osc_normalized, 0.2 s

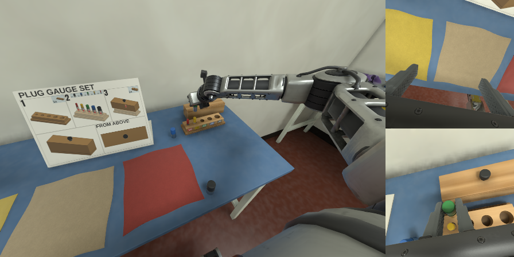R 625 -227 998, 70 3 -71, 5 -100 0, 21. L 396 404 1088, 0 0 -100, 0 -100 0, 110. Base. Head -20 43. Camera 118 -29 1337, 69 -25 -68, -34 -94 0

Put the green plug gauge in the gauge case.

[-0.094, -0.130, -0.080, 0.002, -0.004, -0.036, 1.00, 0.000, 0.000, 0.000, 0.000, 0.000, 0.000, -1.00, 0.000, 0.000, 0.000, 0.000, 0.000]
